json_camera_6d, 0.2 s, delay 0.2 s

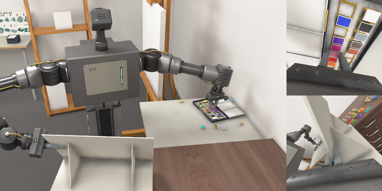R -333 208 1084, 96 17 23, -4 87 -49, 3. L 469 77 1779, -4 79 61, -94 18 -29, 29. Base. Camera 1798, 0 -86 -51
{"right": {"position": [-0.333, 0.208, 1.084], "rotation": [0.286, -0.458, -0.841, -0.038, 0.872, -0.488], "gripper": 0.003}, "left": {"position": [0.469, 0.077, 1.779], "rotation": [0.339, 0.586, -0.736, -0.940, 0.178, -0.292], "gripper": 0.029}, "base": [0.000, 0.000, 0.000]}

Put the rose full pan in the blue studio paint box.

{"right": {"position": [-0.333, 0.207, 1.084], "rotation": [0.274, -0.462, -0.843, -0.030, 0.872, -0.488], "gripper": 0.000}, "left": {"position": [0.468, 0.057, 1.768], "rotation": [0.346, 0.487, -0.802, -0.936, 0.236, -0.260], "gripper": 0.024}, "base": [0.000, 0.000, 0.000]}
